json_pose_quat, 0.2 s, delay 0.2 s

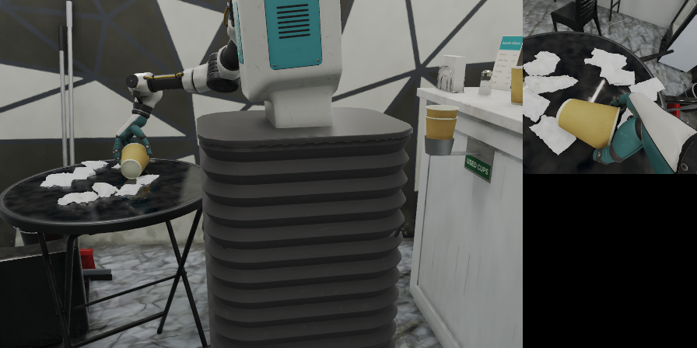R 376 -588 745, -26 40 -88, 95 -6 -31, 80, tips 15 0 124, 23 94 126, 6 96 125, -10 40 63, -21 39 57. Base. Camera 175 904 1119, -13 -95 -29, -99 14 -1
{"arm": {"position": [0.376, -0.588, 0.745], "rotation": [0.244, -0.727, -0.640, -0.038], "gripper": 0.080, "thumb": [0.015, 0.000, 0.124], "index": [0.023, 0.094, 0.126], "middle": [0.006, 0.096, 0.125], "ring": [-0.010, 0.040, 0.063], "little": [-0.021, 0.039, 0.057]}, "base": [0.000, 0.000, 0.000]}

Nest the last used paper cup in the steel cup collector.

{"arm": {"position": [0.379, -0.588, 0.768], "rotation": [0.244, -0.728, -0.640, -0.035], "gripper": 0.064, "thumb": [0.015, 0.006, 0.125], "index": [0.023, 0.091, 0.126], "middle": [0.006, 0.094, 0.125], "ring": [-0.010, 0.040, 0.060], "little": [-0.021, 0.040, 0.054]}}
